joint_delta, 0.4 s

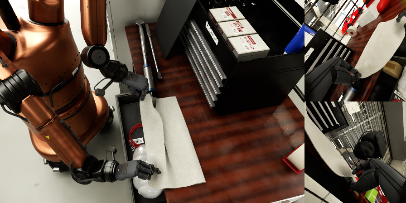R joints 11 93 -19 47 -37 -70 20, 735 -151 725, 81 38 -45, 41 20 89, 13, tips 12 22 104, 13 57 105, 5 37 63, -8 34 56. L joints -15 58 10 97 78 -57 -54, 568 27 791, 13 9 -99, -88 -46 -15, 0, tips 6 -39 103, 15 -40 104, 5 -38 53, -8 -37 47. Torso joints 19. Camera 854 -364 1417, -32 51 -80, 84 54 1

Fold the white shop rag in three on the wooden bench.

R491450499579499473487500t500500500i500500500m500500500r500500500 Lt508489497i502510496m500500500r500500500
